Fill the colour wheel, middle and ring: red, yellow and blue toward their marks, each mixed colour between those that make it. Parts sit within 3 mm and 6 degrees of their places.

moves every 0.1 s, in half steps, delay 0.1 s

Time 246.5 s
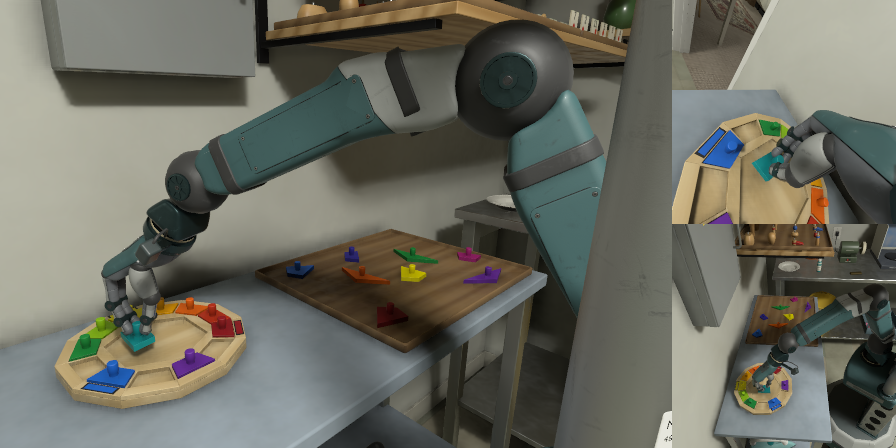C516 R428577385501600501406501533006t515535624i524557625m507555626e535498349

R434500441503484503500
R453504456503488503500
R475504474
R491502487
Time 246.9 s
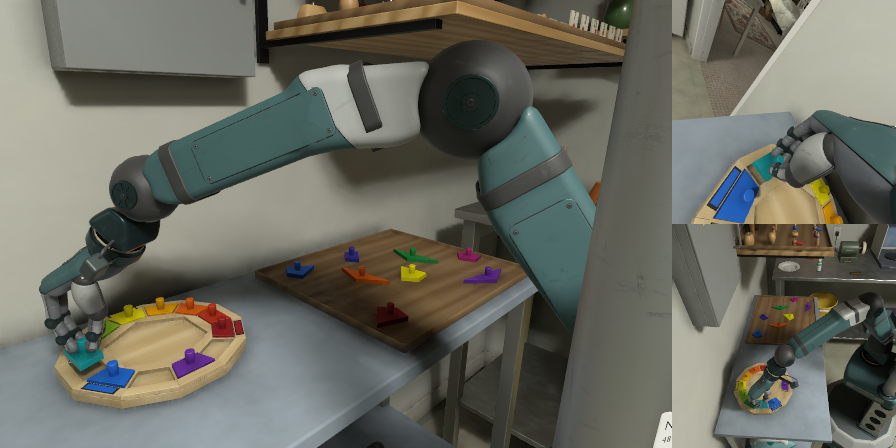C516 R418577377500600503403499524006t515535624i524557625m507555626e529501348

hold
R500500497500500500500t501503500m499498499
hold
R503504500
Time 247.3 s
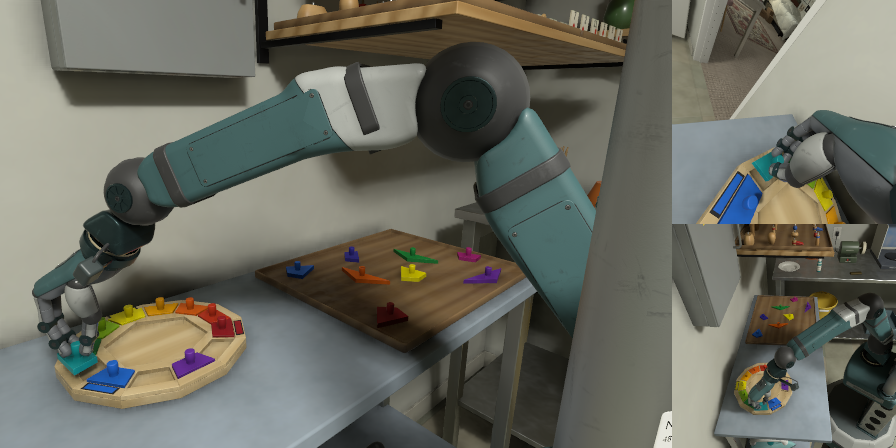C516 R417578376500600503403499524006t515534624i524557625m506555626e528501348

R506510500499502501500
R506516500
R503516500499502501500
R503514500
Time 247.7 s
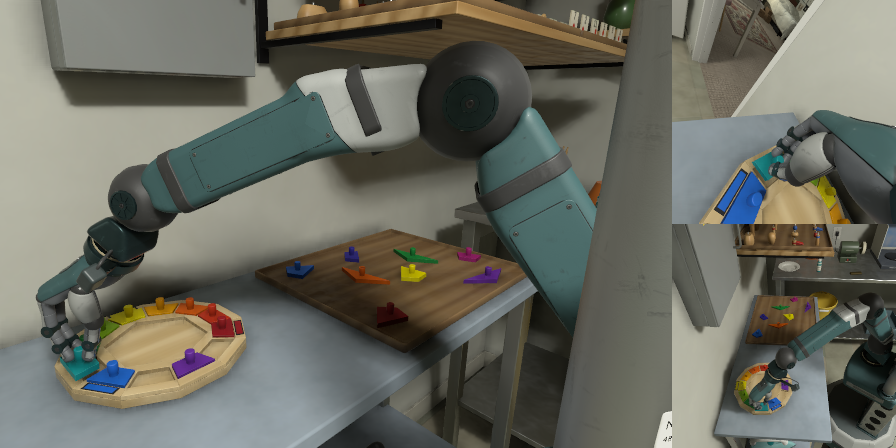C516 R418580376499600502403499525006t515535625i524557625m506554625e528501348

R504510504
R508508509500502500500
R511508512
R512508513499502499500
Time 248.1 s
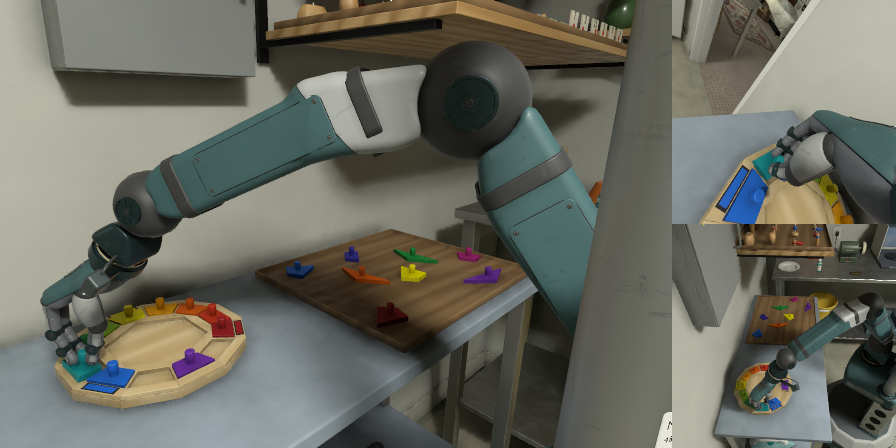C516 R419581377499600502404498526006t515534625i524556625m506554625e529501348

R511506512500502497500
R508508509
R504512504
Rt499502499
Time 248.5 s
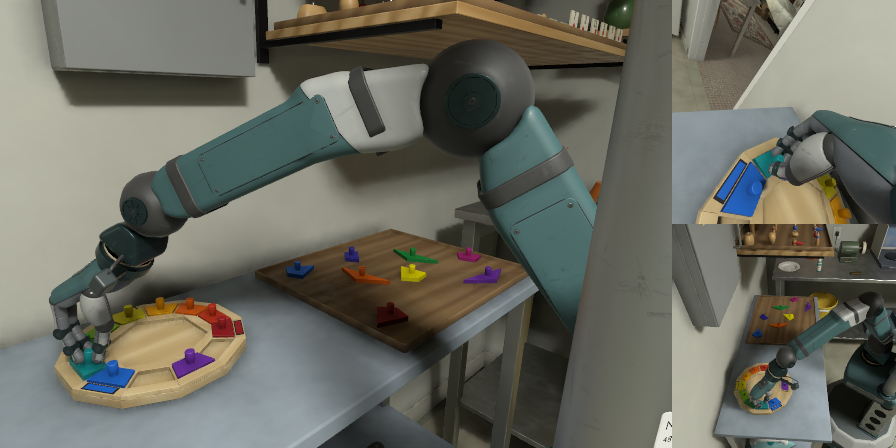C516 R420582378499600502404499527005t516536624i524558626m506554625e529501348

R503508503
hold
Rm501500500
hold
